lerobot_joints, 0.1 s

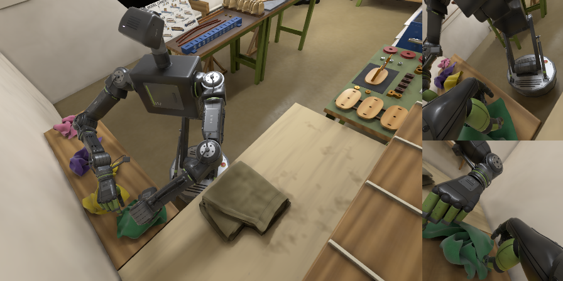R joints 50 44 -64 106 30 -33 36, 559 -82 77, 40 27 -88, 71 51 48, 24, tips 15 20 124, 15 74 126, 6 44 74, -10 40 66, -22 39 59. L joints 79 13 -89 54 118 -91 -105, 488 48 39, 0 0 -100, 81 59 0, 32, tips 15 -14 124, 15 -79 126, 6 -43 74, -10 -40 66, -21 -39 60. Torso joints 381. Base. Camera 704 431 864, -57 -23 -79, -25 96 -10
{"right_j1.pos": 50.0, "right_j2.pos": 44.4, "right_j3.pos": -64.2, "right_j4.pos": 106.1, "right_j5.pos": 29.6, "right_j6.pos": -33.1, "right_j7.pos": 35.8, "right_grip.pos": 25, "right_thumb_x.pos": 14.9, "right_thumb_y.pos": 19.6, "right_thumb_z.pos": 124.5, "right_index_x.pos": 15.4, "right_index_y.pos": 74.0, "right_index_z.pos": 125.7, "right_middle_x.pos": 6.0, "right_middle_y.pos": 43.7, "right_middle_z.pos": 74.3, "right_ring_x.pos": -9.8, "right_ring_y.pos": 40.4, "right_ring_z.pos": 66.0, "right_little_x.pos": -21.5, "right_little_y.pos": 39.3, "right_little_z.pos": 59.3, "left_j1.pos": 78.9, "left_j2.pos": 13.4, "left_j3.pos": -89.3, "left_j4.pos": 54.1, "left_j5.pos": 118.1, "left_j6.pos": -91.1, "left_j7.pos": -105.0, "left_grip.pos": 33, "left_thumb_x.pos": 15.1, "left_thumb_y.pos": -14.5, "left_thumb_z.pos": 124.4, "left_index_x.pos": 14.9, "left_index_y.pos": -79.3, "left_index_z.pos": 125.6, "left_middle_x.pos": 6.3, "left_middle_y.pos": -43.4, "left_middle_z.pos": 74.1, "left_ring_x.pos": -9.8, "left_ring_y.pos": -40.4, "left_ring_z.pos": 65.7, "left_little_x.pos": -21.4, "left_little_y.pos": -39.2, "left_little_z.pos": 59.6, "t1.pos": 380.8, "forward.pos": 0.0, "left.pos": 0.0, "turn_left.pos": 0.0}

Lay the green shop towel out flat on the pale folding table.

{"right_j1.pos": 42.6, "right_j2.pos": 44.7, "right_j3.pos": -58.5, "right_j4.pos": 107.7, "right_j5.pos": 20.2, "right_j6.pos": -28.5, "right_j7.pos": 39.9, "right_grip.pos": 25, "right_thumb_x.pos": 14.7, "right_thumb_y.pos": 20.5, "right_thumb_z.pos": 124.1, "right_index_x.pos": 15.2, "right_index_y.pos": 74.1, "right_index_z.pos": 125.6, "right_middle_x.pos": 6.0, "right_middle_y.pos": 43.6, "right_middle_z.pos": 74.3, "right_ring_x.pos": -9.8, "right_ring_y.pos": 40.4, "right_ring_z.pos": 66.1, "right_little_x.pos": -21.4, "right_little_y.pos": 39.3, "right_little_z.pos": 59.3, "left_j1.pos": 78.9, "left_j2.pos": 13.0, "left_j3.pos": -89.3, "left_j4.pos": 53.1, "left_j5.pos": 118.0, "left_j6.pos": -92.0, "left_j7.pos": -106.2, "left_grip.pos": 33, "left_thumb_x.pos": 15.0, "left_thumb_y.pos": -14.8, "left_thumb_z.pos": 124.0, "left_index_x.pos": 14.5, "left_index_y.pos": -79.1, "left_index_z.pos": 124.9, "left_middle_x.pos": 6.3, "left_middle_y.pos": -43.5, "left_middle_z.pos": 73.7, "left_ring_x.pos": -9.8, "left_ring_y.pos": -40.4, "left_ring_z.pos": 65.7, "left_little_x.pos": -21.3, "left_little_y.pos": -39.2, "left_little_z.pos": 59.7, "t1.pos": 380.8, "forward.pos": 0.1, "left.pos": 0.0, "turn_left.pos": 0.0}
